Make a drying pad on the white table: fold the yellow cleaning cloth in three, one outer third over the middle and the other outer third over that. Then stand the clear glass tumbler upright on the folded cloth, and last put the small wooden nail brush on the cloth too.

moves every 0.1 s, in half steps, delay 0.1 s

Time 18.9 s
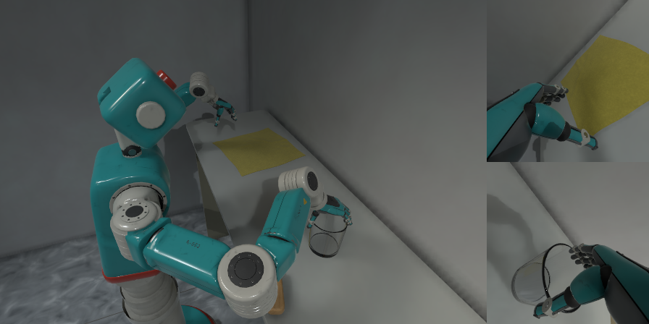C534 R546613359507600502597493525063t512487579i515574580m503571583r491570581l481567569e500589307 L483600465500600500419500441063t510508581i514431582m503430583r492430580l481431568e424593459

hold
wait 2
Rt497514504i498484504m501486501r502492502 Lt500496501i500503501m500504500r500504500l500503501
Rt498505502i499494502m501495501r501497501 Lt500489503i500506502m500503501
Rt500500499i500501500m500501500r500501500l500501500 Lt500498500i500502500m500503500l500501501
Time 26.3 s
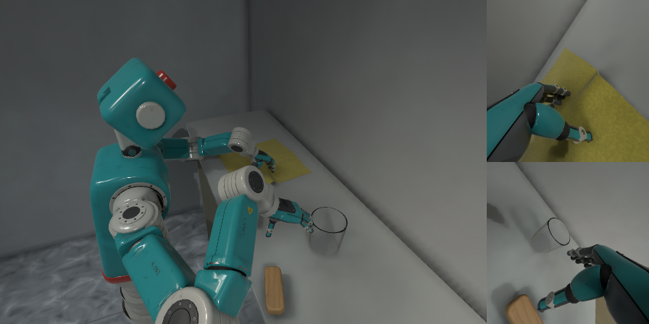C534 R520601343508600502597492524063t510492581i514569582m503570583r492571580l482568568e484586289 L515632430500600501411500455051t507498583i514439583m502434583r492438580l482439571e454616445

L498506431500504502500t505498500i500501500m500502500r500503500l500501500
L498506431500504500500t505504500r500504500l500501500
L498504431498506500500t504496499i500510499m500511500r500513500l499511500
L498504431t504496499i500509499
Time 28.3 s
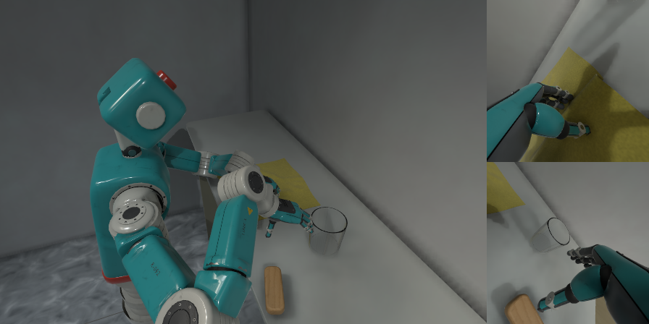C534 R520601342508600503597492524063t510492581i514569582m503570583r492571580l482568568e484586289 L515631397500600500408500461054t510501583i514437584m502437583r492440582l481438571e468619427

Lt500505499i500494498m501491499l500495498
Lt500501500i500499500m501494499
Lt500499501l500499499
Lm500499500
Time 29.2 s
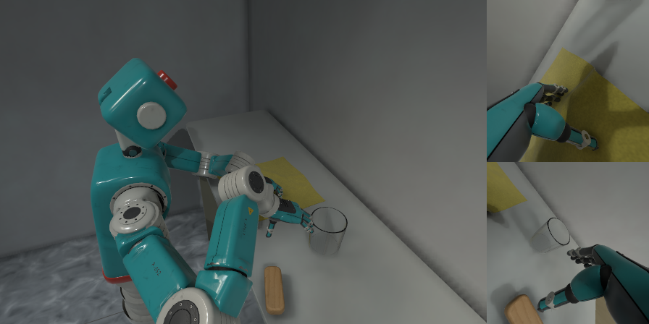C534 R520601342508600502597492524063t510492581i514569582m503570583r492571580l482568568e484586289 L515632397500600500408500461063t510508581i514430582m503427581r492430580l482433569e467619427

R481512528500498500500t500514501i500489500m500488500r500488500l500489504 L496474504t500485501i500516501m500515501r500512500l500511504
R470522549498496502500t500512500i500489500m500489500r500488500l500488503 L487460513500506500500t500487500m500513500r500511500l500511503
R460530566498494504500t500504500i500498500m500496500l500498500e547496544 L469458529500516500500t500494500i500501500m500504500r500506500l500503500e491472543
R455534576498492504500t500507499i500496500m500497499r500493500l500498499e554496558 L451468547500526500500t502473494i499514498m500509499r500508500l500504500e467464577
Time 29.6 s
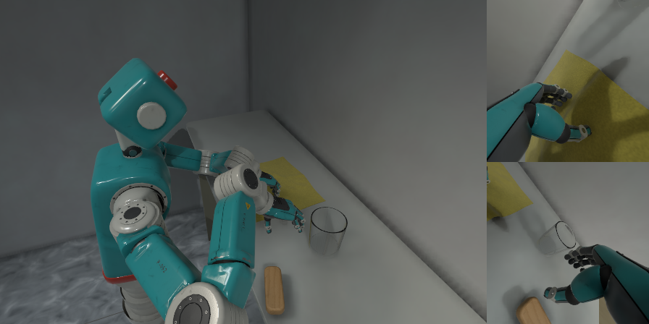C534 R517604348507600502597492525043t510505582i514558583m503558583r492559580l482555573e488586292 L514627398499600500407499462041t510494582i514445583m503441582r492441580l482444573e468617428

R453534579498492504500t500503500m500496500r500497500l499503499e557500571 L437482559500532500500t500497500i500504500m500505500r500505500l500502500e439464594
R453536579499492506500t500503500i500496500m500495500r500497500l499501499e555506583 L428492564498536500500t500499500i500502500m500502500e415474591
R453540577499492506500t500507499i500497500m500498500l499501498e546508590 L426496568498536502500t499511502i500496501m500501501
R454542571500494504500t501519496i500491499m500496499e538516593 L426498566500536502500i500498500
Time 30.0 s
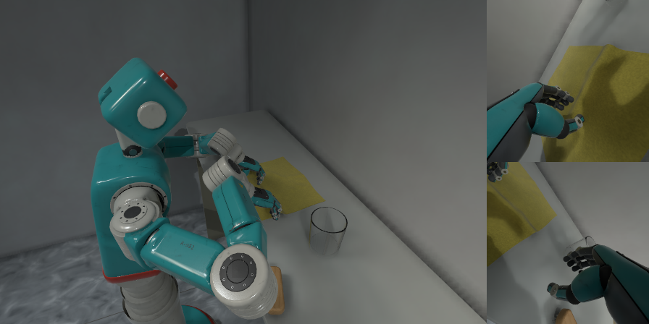C534 R508611364504600501595496531034t510510582i514554583m503554583r492553580l482553574e500585307 L502623409500600500401500484025t511484582i514450583m503447582r492448580l482447572e456611446

R456542566500494504500t500499500i500499500m500499500l500500499e529518586 L430500565500536500500m500501500
R464540556e518510576 L433502563500534500500
R473532545500496502500e509504559 L435500561500530500500
R481522528e504504539 L440502554500526500500
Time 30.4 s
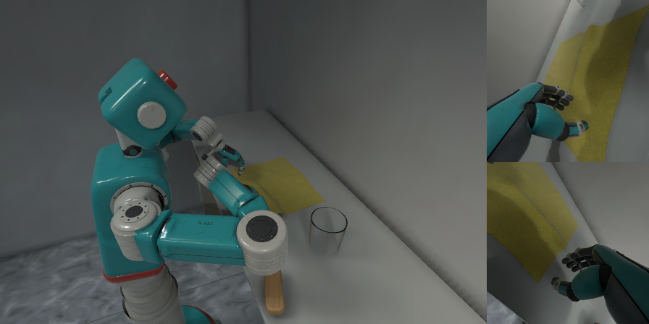C534 R499621378501600500594499534026t510515582i514551583m503551582r492552580l482553572e506588325 L488623423499600499401499510032t510490583i514448583m503448583r492448580l482447572e430603458

R491512511 L451502543500520500500
L466500530500512500500
L484500514500506498500
hold
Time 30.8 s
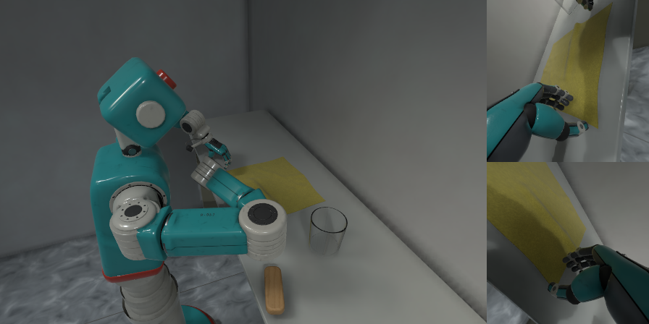C534 R497624383501600500593499535031t510511582i514552583m503552583r492552580l482553573e506588330 L478624433499600499403499525032t510490583i514448583m503448583r492448580l482447572e411583457

R498498498 L498500500502500500500
hold
hold
hold
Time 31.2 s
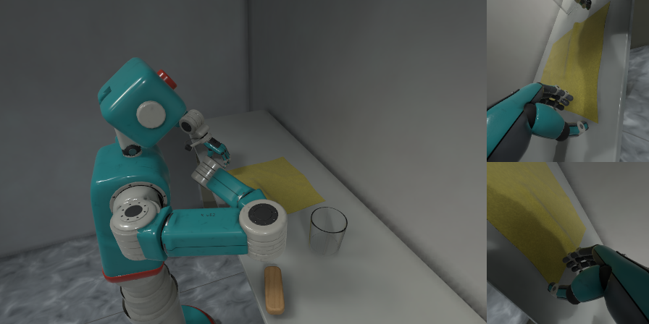C534 R497624383501600500593499536031t510510582i514552583m503552583r492552580l482553573e506588330 L477624434500600500403500526032t510490583i514448583m503448583r492448580l482447572e410582456

hold
hold
R498500496 L498498496
hold
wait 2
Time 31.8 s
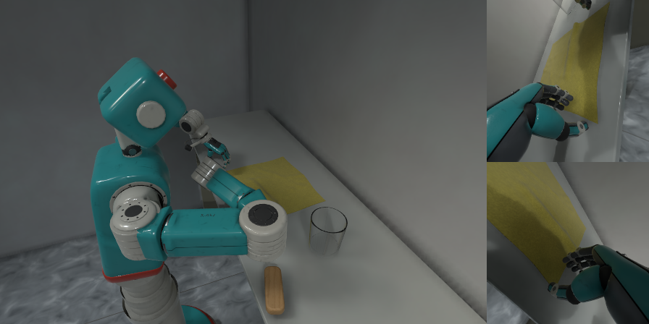C534 R497624382501600500593499536031t510510582i514552583m503552583r492552580l482553573e506588330 L477624433500600500403500526032t510490583i514448583m503448583r492448580l482447572e410582456

R500508498 L496508498
R500526500500498502500 L492526497500498500500
R500538502500496502500 L491538495
R500538500 L492536495
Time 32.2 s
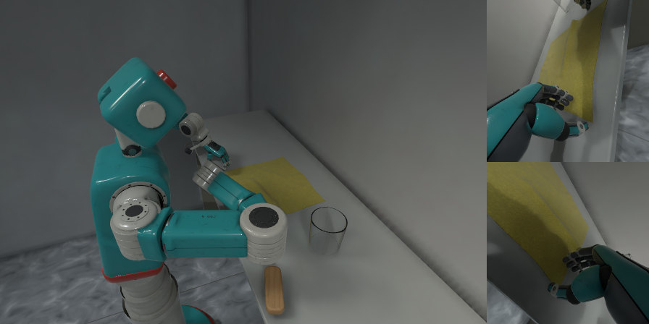C534 R497628383500600500593500536031t510510582i514552583m503552583r492552580l482553573e506590330 L477627433500600500403500525032t510490583i514448583m503448583r492448580l482447572e410582456

R500528498 L494528497
R498516498 L496516498
R498510498
hold
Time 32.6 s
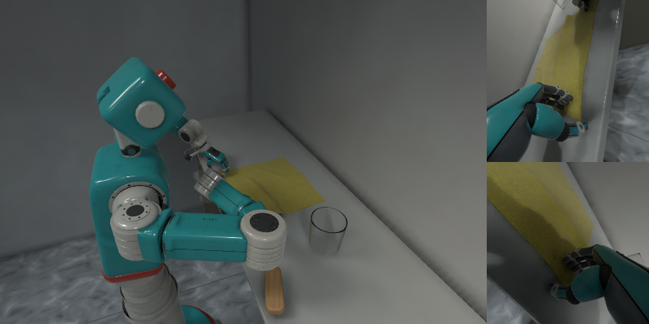C534 R497632383500600500593499537032t510511582i514552583m503552582r492552580l482553573e506594330 L476632433500600500403500525031t509489582i513448582m503448582r492448580l482447572e411583456

Rt500499500 Lt501501500m500500501
hold
Ri501500500m500501501
hold
R498506498 L498506500i501500501
Ri501501501 L498504500
Rm500502502 Lm500499502
hold
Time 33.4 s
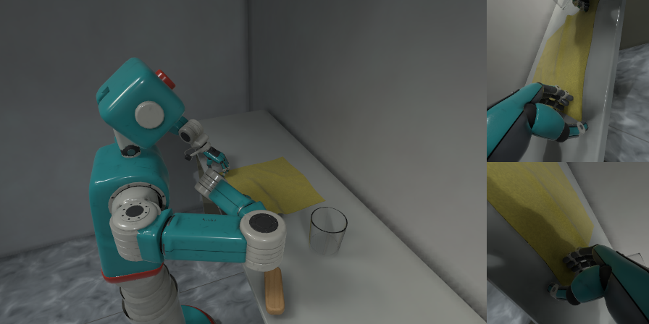C534 R497632383500600500593500537032t510510582i514551583m503551582r492552580l482553573e506594330 L476632433500600500403500525032t510490582i514449583m503449582r492448580l482447572e411583457

hold
R496506500
R496504500 L498504500i500499500
hold
Rm499503501 Li500498500m499498501
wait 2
Rt500505500i500495500m500496501r500495500l500497500 L498502500t500495500i500505500m500505501r500505500l500504500
R498504498m500495500 Lm500505500
Rt500505500i500494500m500495500r500495500 Lt500495500i500506500m500505500r500505500
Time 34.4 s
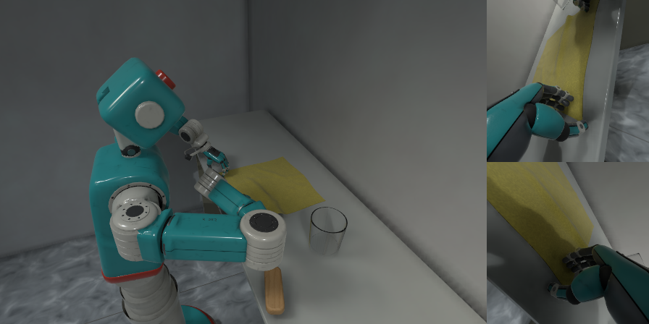C534 R498632383500600500593499537027t510513582i514550583m503549583r492549580l482551573e506594330 L476632433500600500403500525026t510487582i514452583m503451583r492452581l481450572e411583457

Rt500504500i500494500m500495500r500495500l500497500 Lt500495500i500506500m500505500r500506500l500504500
Rt500504500i500494500m500495500r500495500 Lt500495500i500506500m500505500r500505500l500504500
R496504498t500504500i500494500m500495500r500495500l500497500 Lt500495500i500507500m500505500r500506500l500505500
Rt500504500i500494500m500495500r500495500l500497500 L496504498t500495500i500508500m500505500r500506500l500505500
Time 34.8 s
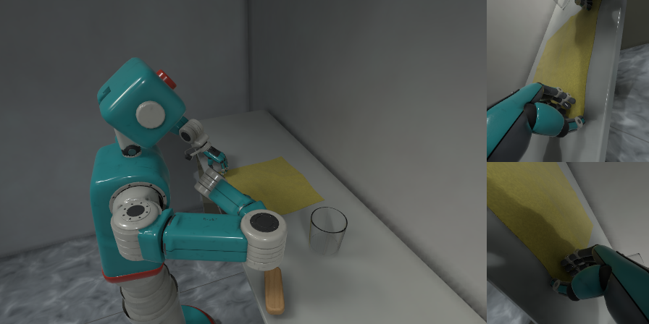C534 R497632383500600500593499537018t510517582i514545583m503544583r492544580l482548573e506594330 L476631433500600500403500525017t510482582i514455583m503455583r492457581l481454572e411583456

Rt500504500i500494500m500495500r500495500l500496500 Lt500495500i500508499m500505500r500506500l500506500
Rt500504500i500494500m500495500r500495500l500495500 Lt500494500m500505500r500506500l501506500
Rt500504500i500494500m500495500r500495500l500494500 L496504500t500494500i500503499m500506500r500506500l501506500
Rt499504500i500493499m500495500r500495500l500494499 Lt500494500m500506500r500506500l500506500
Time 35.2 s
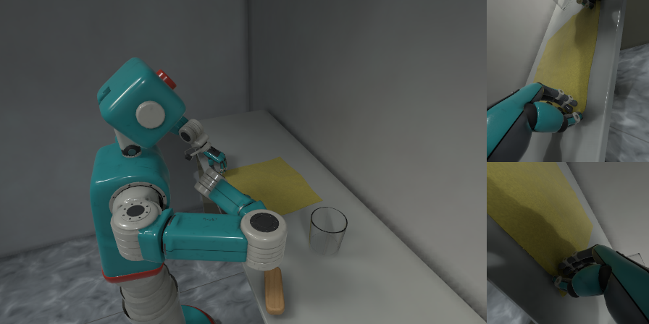C534 R497632383500600500593500537007t511521582i514538583m503538583r492538581l482543573e506594330 L476631433500600500403500525006t510477583i514460584m503461583r492464581l482461573e411583456

Rt499505500i500493499m500495500r500494500l500494499 Lt500493499m500506499r500506499l500506500
Rt499505500i500494499m500495500r500494500l500494500 Lt500493499l500506500
Rt500507500i499495498m500495500r500495500 Lm500500499l501505499
Ri499498499m500499499l501494500 Lr500501500l501503499
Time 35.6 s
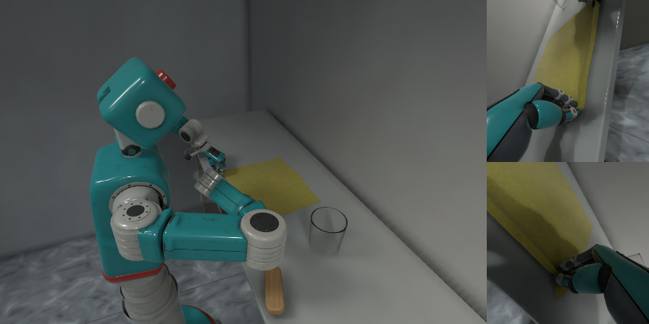C534 R497631383500600500593500537000t510523583i515533583m503534583r492531581l481536572e506594330 L476631433500600500403500525000t511471583i514461583m503464583r492471580l481468573e411583456

Rt500511496i499495498m500497498l501495500 Lt500495498i499503499m500501499r500498500l500499499
Rt501516493i499492497m500495498 Lt500490497i499506498m500504499
Rt501518492i499490496m500494498 Lt501485494i499509497m500505498
Lt501484493i499510496m500505498
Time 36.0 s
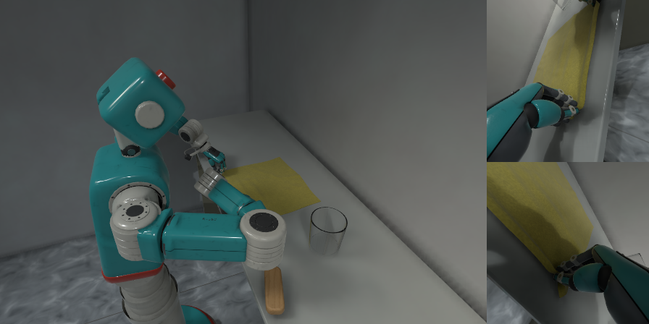C534 R497632383500600500593500537000t510525583i515532583m503532583r492529581l482531573e506594330 L476632433500600500403500525000t511469582i514461583m503464583r492470580l482468572e411583456

Rm501496498 Lm500505498
Ri500490496
hold
hold
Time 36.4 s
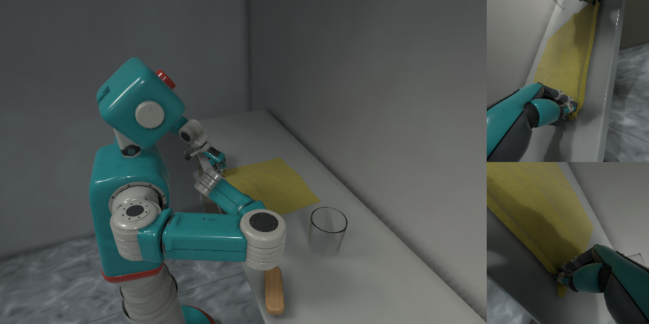C534 R497632383500600500593500537000t510525583i513532582m503531583r492529581l482530572e506594330 L476632433500600500403500525000t510464581i514462583m502464582r492469580l482468572e411583457

hold
R508486499 L508484503
R516466502 L517464506
R523444507500502498500 L527444507502498498500
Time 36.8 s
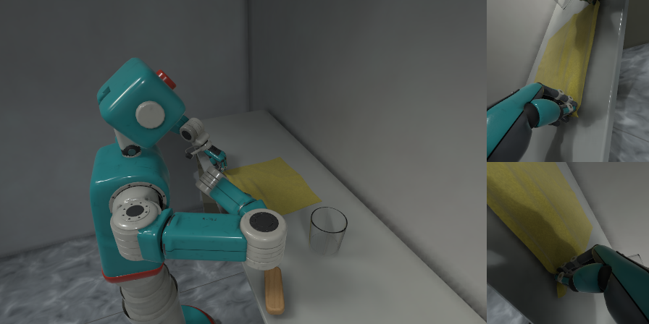C534 R498630383499600500593501537000t510525583i513532582m504531583r492529581l482530572e506593330 L477630434499600500403500525000t509463580i514462583m502465582r492469580l481468572e411584457

R529430509 L534432506
R535424510 L539424508
R537424510 L541424511
R533436510 L535434508t502492496r500499500l500498500
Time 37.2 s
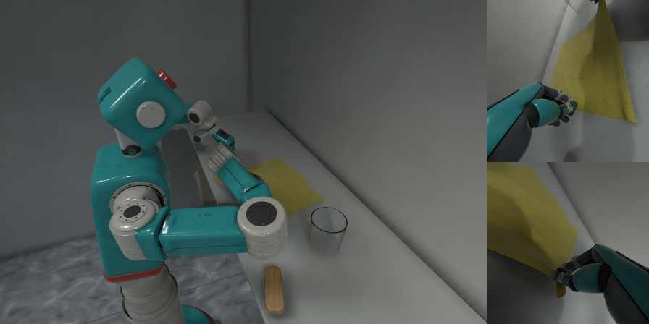C534 R505615386500600500593500536000t510525583i513532582m504531583r492529581l482530572e506585329 L485615436500600500403500524000t509463580i514462583m502466582r492469580l481468572e418592459

R525450507 L528450505
R514470504 L514472502500500500500
Lt501501500i500503499m501501500
L498498498
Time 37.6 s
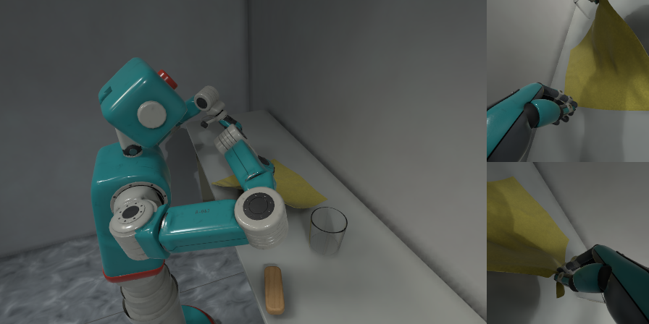C534 R510606387500600500593500536000t510525583i513532582m504531583r492529581l482530572e506580329 L491606437500600500403500525000t509463580i514462583m502466582r492468580l481466572e431598459

Lt501501500i500503500
Lt500500499
hold
R496502496 L496502498i500503499r500499500
R489512495 L487512494t499506501i500499499m500496500r500495501l499496501
